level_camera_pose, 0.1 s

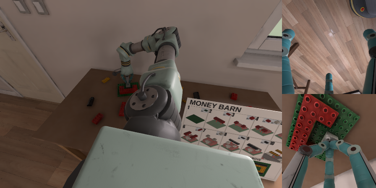R -95 560 637, 0 100 0, -14 0 99, 0, tips 0 -6 147, 8 5 146, -7 6 146. L -156 316 -666, 0 100 0, 21 0 98, 142, tips 0 82 147, 71 -41 147, -71 -41 147. Base. Head -78 47. Camera 1364, 0 73 68, 100 0 0
R476640409500600500486500599000t500500500i500500500m500500500 L461579083500600500521500598142t500500500i500500500m500500500 B500500500 E500500

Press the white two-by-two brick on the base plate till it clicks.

R476641409500600500486500599000t500498499i498498499m502497499
